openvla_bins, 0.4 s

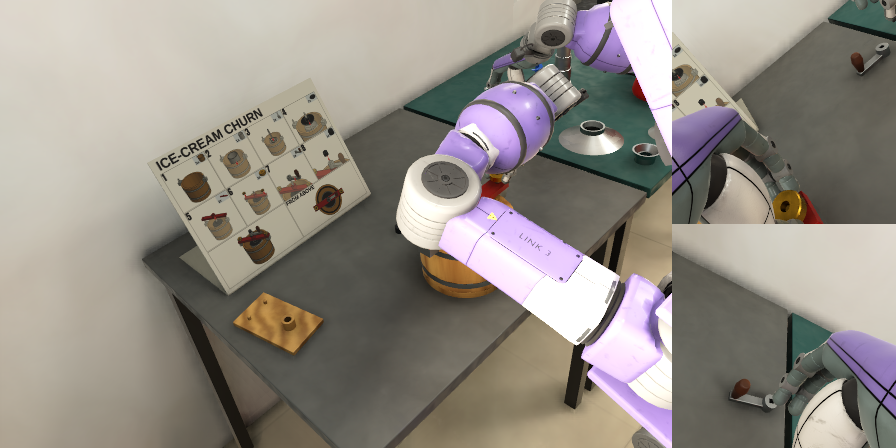R 371 -261 1229, 14 78 61, -42 -51 75, 47, tips 15 16 124, 24 77 125, 7 78 125, -10 40 66. L 300 -94 1054, 14 78 61, 58 43 -69, 19, tips 15 -29 124, 23 -64 125, 6 -64 124, -10 -43 56. Base. Camera 1557, -14 -78 -61

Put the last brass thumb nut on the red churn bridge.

128 128 128 128 128 128 124 128 128 128 128 128 128 128 128 128 128 128 128 128 128 128 137 171 162 12 128 124 126 129 129 128 128 129 128 128 128 128 128 128 128
